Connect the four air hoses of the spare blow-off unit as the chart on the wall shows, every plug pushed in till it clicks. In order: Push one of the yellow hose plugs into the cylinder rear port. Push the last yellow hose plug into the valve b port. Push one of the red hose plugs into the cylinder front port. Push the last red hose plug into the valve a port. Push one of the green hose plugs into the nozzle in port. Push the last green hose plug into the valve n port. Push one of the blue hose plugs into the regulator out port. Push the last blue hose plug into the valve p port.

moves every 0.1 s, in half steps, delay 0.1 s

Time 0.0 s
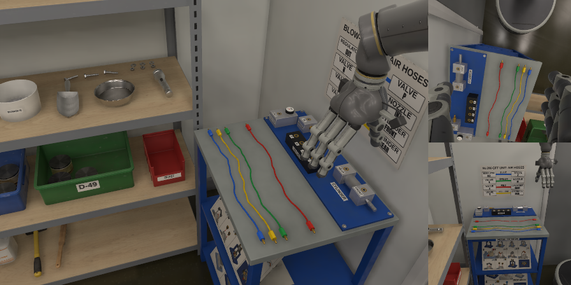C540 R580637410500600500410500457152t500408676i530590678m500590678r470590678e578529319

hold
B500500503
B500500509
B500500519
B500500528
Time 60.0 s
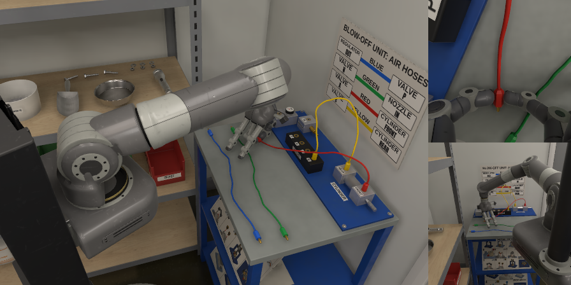C540 R546715513496600497428495431012t500480658i530625657m500515660r470624657e530604428

Rt500501499i500498502m500495497r500499500
R500496500i500496504r500498502
R500488500t500502499i500495504m500494497r500498502
R500472500r500495504
R501456498499500497500t500503499m500497500r500497502e498474490
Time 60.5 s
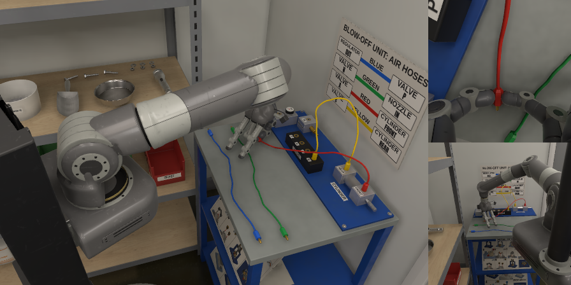C540 R546714513496600496428495431008t500481657i530621660m500512658r470623658e530604428

R503440493494496484500t500504499i500497502m500496499r500498501e488450497
R506434487488492468500i500496503m500495498r500497503
R506432483490492456500t500505498i500496503m500493497r500496504
R506434478494494447500t500506497i500497503m500492496r500495504
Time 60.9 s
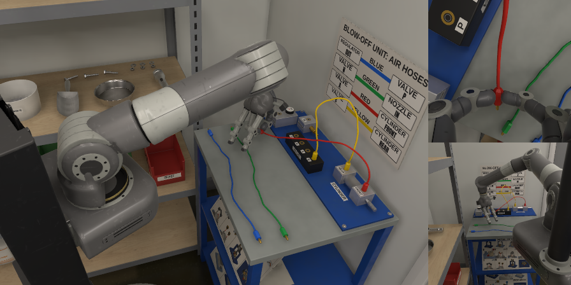C540 R547702511509599493429501429007t500482658i530617663m500512660r470619661e527592428

R513434471495496443500i500497502m500491496r500500499e447406511
R522436466495496445500t500507497i500497502m500490495r500502498
R534442460487498446500r500498501
R542446456477502450500t500508496i500498501m500489494r500495504
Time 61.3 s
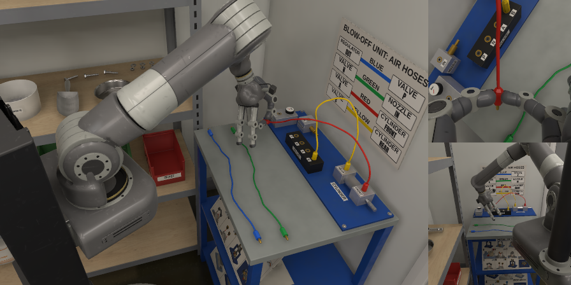C540 R551687505549587490438527426007t500482658i530613666m500512660r470616664e515572430

R550464457465502456500i500498501m500488493r500494504e466500555
R558488460456500462500e484534563
R562510465449498468500t500509495i500498501m500486492r500497502e494560570
R560522470447498471500e496576571
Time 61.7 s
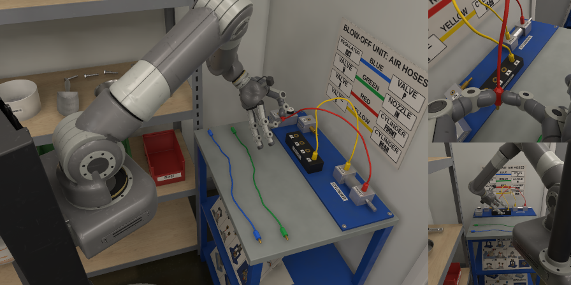C540 R562679495574561474448527419007t500483658i530611667m500512660r470611667e508570441

R556530475451496473500i500498502m500485491r500498501e498580563
R551532475457494474500e498576552
R546530477465494475500t500510494i500498502m500483490r500498501e501572540
R540528481475494478500t500511494i500497502r500498501
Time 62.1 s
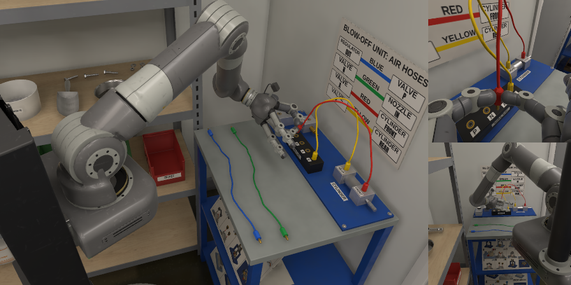C540 R577684488586529459455504411007t500483658i530609669m500512660r470608669e508590455

R536524484485494484500t500511493m500482489r500498502
R532520484
R522512486t500512493i500497501m500481488r500497502
hold
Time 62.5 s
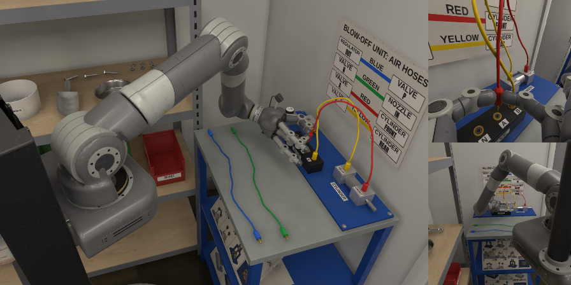C540 R584688485589517459458500409006t500483658i530607670m500512660r470607670e509596457

Rt500513492i500497501m500479487
Ri500498501r500498501
Rt500514491m500478486r500498501
hold
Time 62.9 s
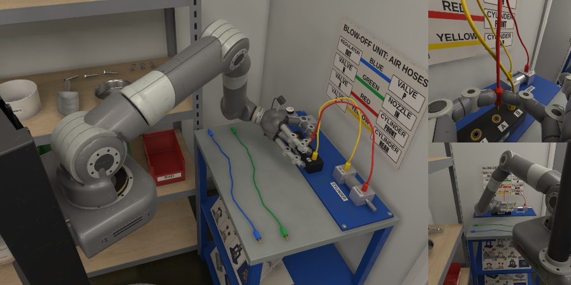C540 R584689484590518459458500409006t500483658i530603672m500512660r470604672e510597457

Rt500515491i500498501m500477485r500497501
R500504500
R503518499t500516490i500497502m500476483r500497501
R504530500
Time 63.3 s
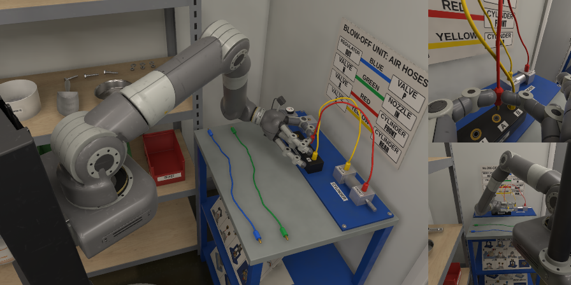C540 R585691484589518459458500409006t500483658i530601673m500512661r470600673e510598457

R502528501t500516489i500497502m500474482r500498501
R500520500
R500514500t500517489i500497501m500473481r500497502
R500512500
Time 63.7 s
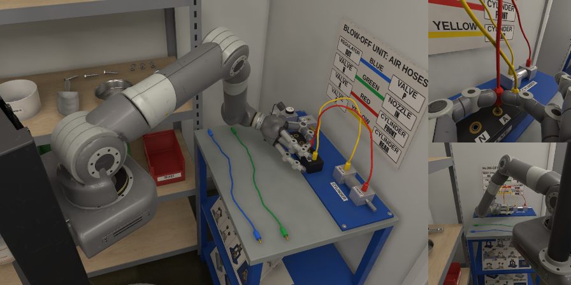C540 R585695485589517459458500409006t500483658i530598675m500512661r470598674e510602458

R498508499
R498506499t500517488i500499501m500473480r500498501
R497508501e503506497
R495508502e503508499
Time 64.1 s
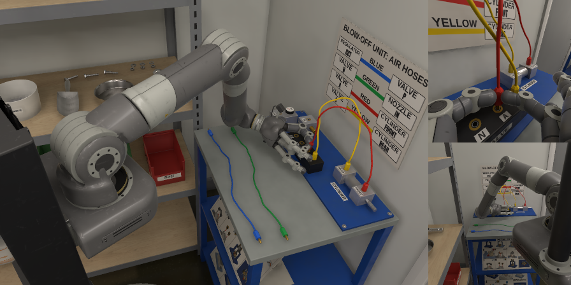C540 R585697485590517459458500409006t500483658i530596676m500512660r470596676e510603459

R494508504
R491510505
hold
hold
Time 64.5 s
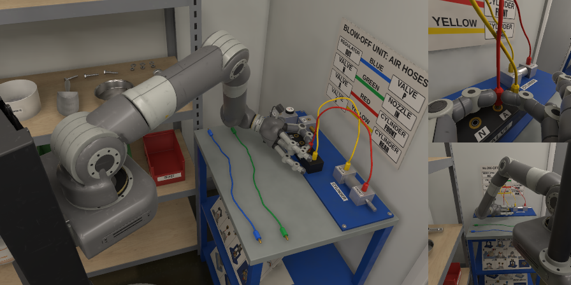C540 R585697485590517459458500409006t500483658i530595676m500512661r470595676e510604459

hold
R491510505501500503500
R490514507502500505500
R490518508503500508500
R490522507504500511500
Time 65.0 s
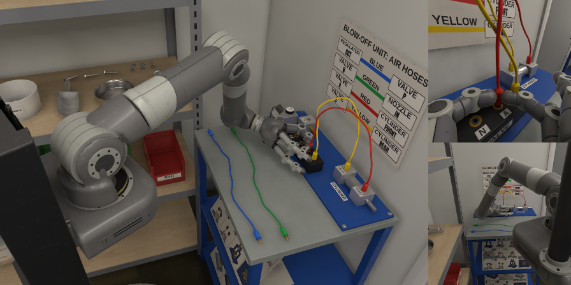C540 R584698485589518459458500409006t500483658i530595676m500512661r470595676e510605459

R491526505505500509500
R492528503503500508500
R492522503
hold
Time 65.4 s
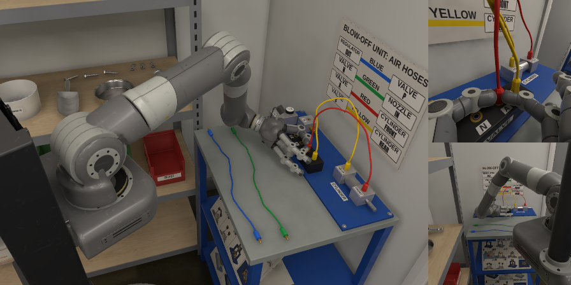C540 R584700485589522459458500409006t500483658i530595676m500513661r470595676e511604458

hold
hold
hold
R495512502t500510495m500483490
R497504501t500501499m500498499
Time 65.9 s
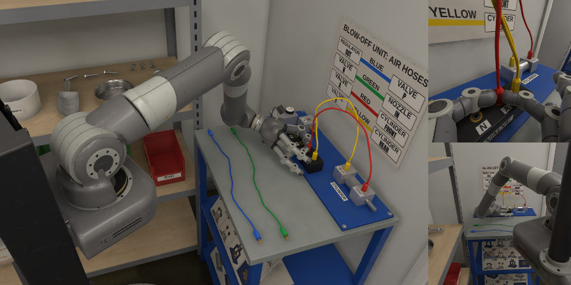C540 R584700485589523459458500409006t500483658i530595676m500513661r470595676e511604458

R499500502t500499500m500501500
Rt500497500m500503500
R498498499t500496500m500503500
R495498502t500493500i500507497m500508500r500507497
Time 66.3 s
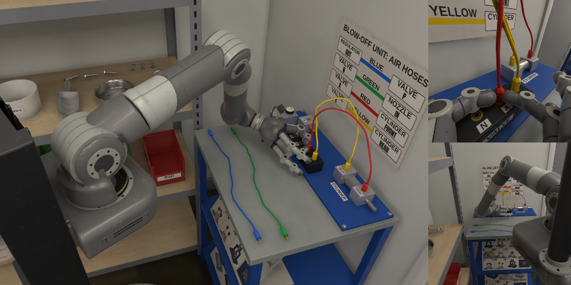C540 R584700486588524459458500409010t500482658i530595676m500515661r470595676e511603457

R487494509t500493500i500517491m500509499r500517491
R476488518502500501500i500517490r500522486e493492506
R464474530506504505500i500513491m500503499r500519487e489478506
R459458543511510509500i500509493r500513490e485466504
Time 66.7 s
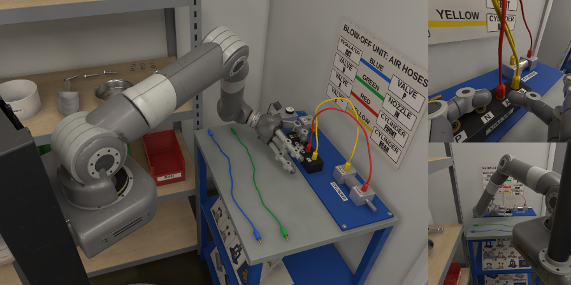C540 R580698488588525459458500409025t500475658i530611668m500523660r470613666e510602458

R458442553521516521500i500511491r500508494
R457440555531522529500i500509492
R450452552534526531500r500502498
R439470551533526533500i500503497r500501499e497468488
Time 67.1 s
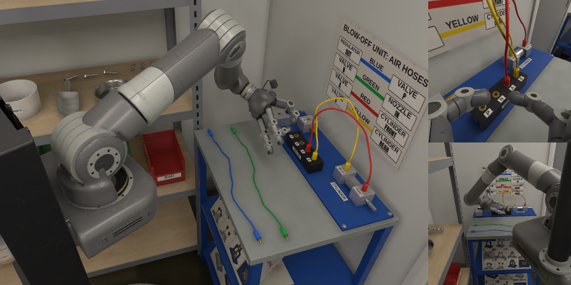C540 R568685501573551455443509418026t500474658i530623658m500523660r470624658e506588456

R432486548533526533500e502478486
R431496541533526533500e505482485
R428504542535526534500e507486484
R427508544535526534500e512492483
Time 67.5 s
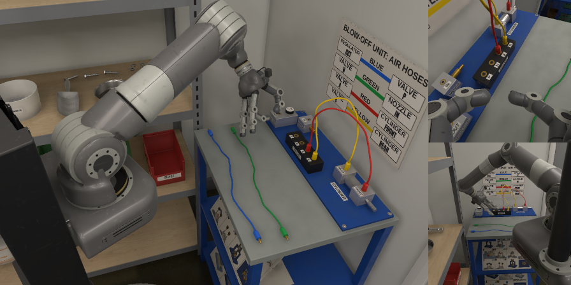C540 R554684510552574458428512432026t500474658i530624657m500523660r470624657e507585454

R426510546535526534500e516494479
R428512542535526534500e521496474
R429520540535526534500e525500470
R433532535535526534500e531508466
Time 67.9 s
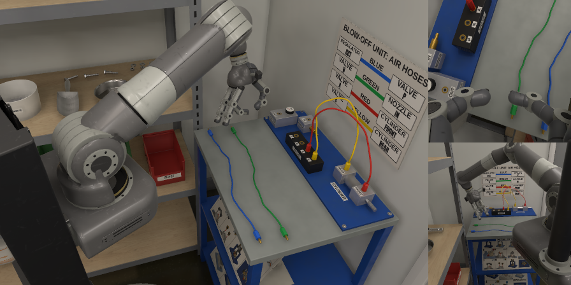C540 R537687520524593473413508451026t500474658i530624657m500523660r470624657e509583450

R444544527532524530500e537518462
R459550518530520527500
R475554511523516522500
R491554505517512516500
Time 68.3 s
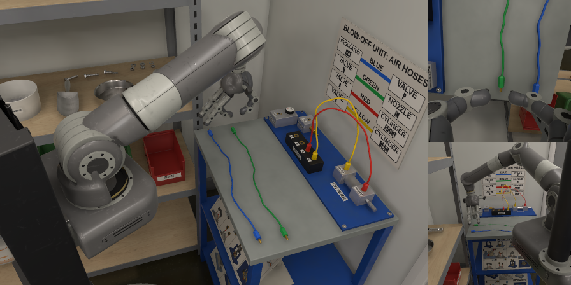C540 R525698526500600494405498468026t500474658i530624657m500523660r470624657e518588441

R497550503510506511500
R501540498
R501522498
hold
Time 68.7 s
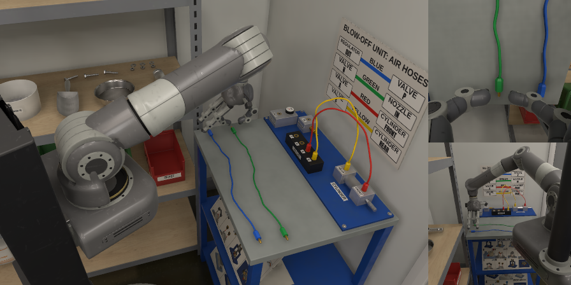C540 R524707527495600498405495471026t500474658i530624657m500523660r470624657e521593440

hold
hold
R501518494
R500534487
R501534489
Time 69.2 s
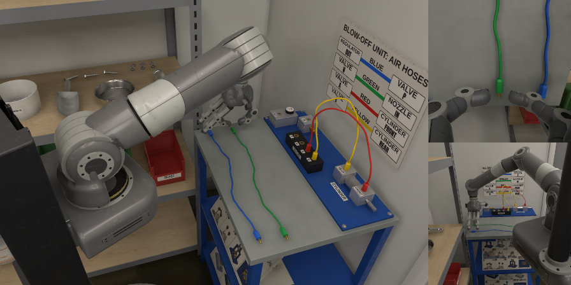C540 R524708526495600499405495471026t500474658i530624657m500523660r470624657e521594440

R500526496
R499520497
R498514499
R498508499
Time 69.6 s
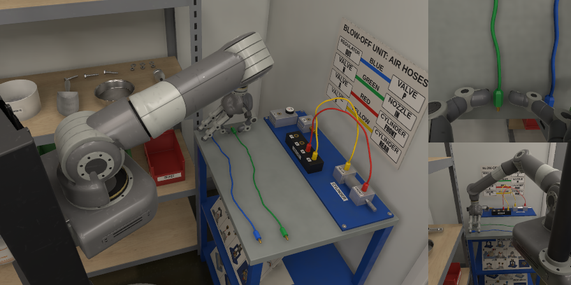C540 R524715525495600498405495471026t500474658i530624657m500523660r470624657e522597440

hold
hold
Rt500505500m500495500
hold
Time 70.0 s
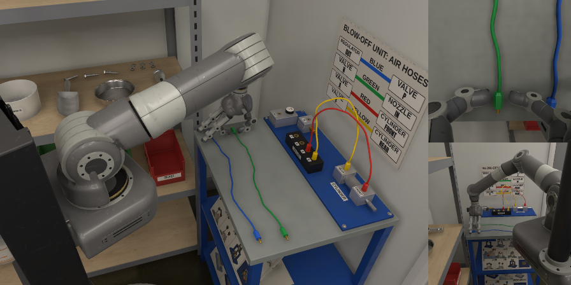C540 R524715525495600499405495471026t500474657i530624657m500523660r470624657e522597440

Rm500495500
Rt500503501m500495500
R500500500t500502501m500495500
Rt500503501m500495500
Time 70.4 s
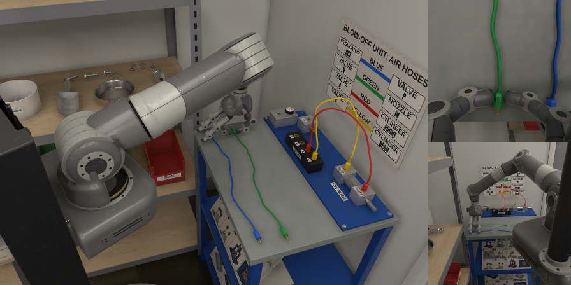C540 R524715525495600499405495471015t500479658i530624657m500517660r470624657e522597440

Rt500504500m500495500
Rt500502499i500500501m500495498
R500498500i500498502m500495497r500497503
R501490498t500503498i500496504m500494497r500495504
R501476498500498500500i500494505r500496503e502488490
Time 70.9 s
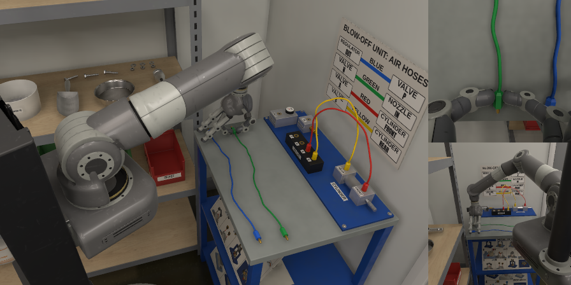C540 R524715525495600499405495471011t500480658i530624657m500514660r470624657e522597440

R501460498499498497500r500498502e501482489
R507450499497492492500t500504499i500496503m500495498r500497502e490468498
R514442504494478484500t500504498i500497503r500496503e481462507
R525436507494464480500t500505498i500497503m500493497r500497502e478460510
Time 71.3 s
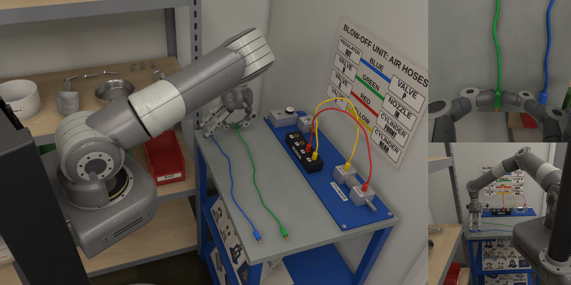C540 R525707524498600498405497467007t500481658i530619662m500512660r470620661e521592439

R539434507496456476500t500505497i500497502m500492496r500497502e483460499
R555438505498454475500t500506497i500501499m500491495r500497502
R569450503502452477500i500502498m500490495r500497502
R576462506502454477500t500507497i500498501r500497502
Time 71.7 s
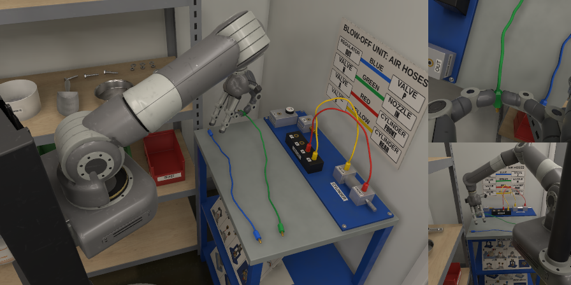C540 R534693526517599497421512439007t500482658i530615665m500512660r470615664e518584438

R580470508503456470500m500489494r500497502
R575474508501460465500t500508496i500495504m500488493e506490478
R568478505498462462500t500509496i500496503m500487493r500498502
R562482504497466459500t500509495i500496503m500486492r500498502
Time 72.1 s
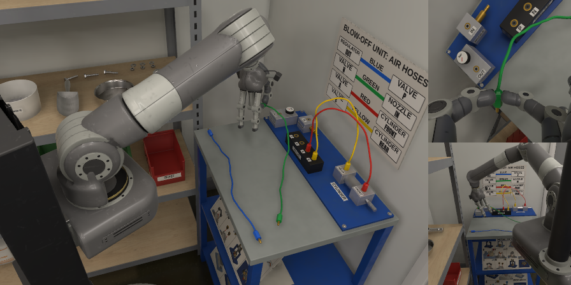C540 R551685527537593507451526417007t500482658i530614666m500512660r470612666e520581433

R557484506493470457500
R554486507491470456500t500509495i500498501m500484491r500497502
R552492506490472456500
R550498505488472455500t500510494i500498501m500483490e498510514
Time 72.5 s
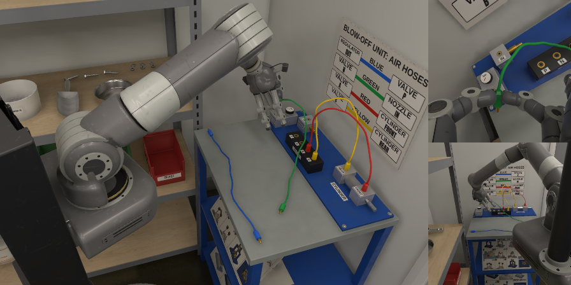C540 R567681529564575516487531406006t500483658i530609669m500512661r470609669e518579434

R550502505488472455500t500511494i500497501m500482489r500498501e503518512
R550508501488472455500e506522511
R551512499485470456500t500512493i500498501m500481488r500497501e509528509
R549518498485470460500
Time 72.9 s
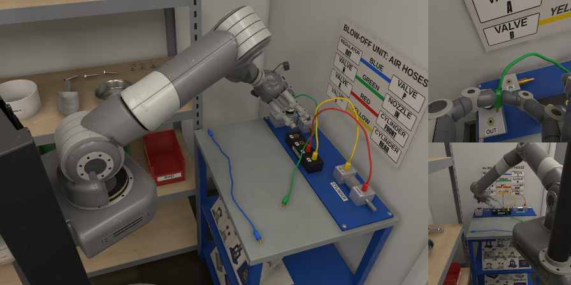C540 R577681530580556524514522403006t500483658i530606670m500512661r470607670e518582436

R550526496488472464500i500498502m500480487r500497501
R548528496492474470500t500514492i500497502m500478486r500498501
R543528498493478477500
R538524498496484485500t500515491i500497501m500477485r500498502
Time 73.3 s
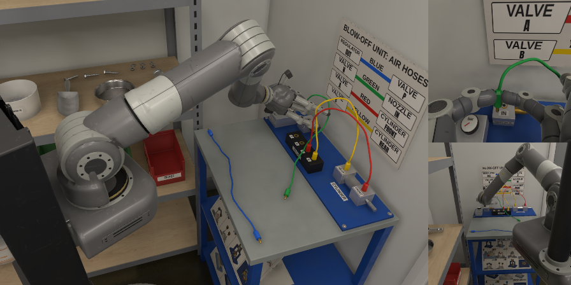C540 R589685530586536537538504408006t500483658i530605671m500512661r470604671e522590436

R533522500
R524518500t500516490i500498501m500475483r500497502
hold
Ri500498502m500474482r500497501
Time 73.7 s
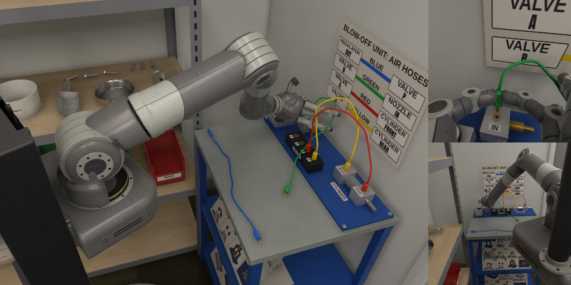C540 R596689530585531542544500410006t500483658i530602673m500512661r470602673e524595436

hold
Rt500517489i500497502m500473481r500498501
R500508500
R499522502t500518489m500471480r500498501
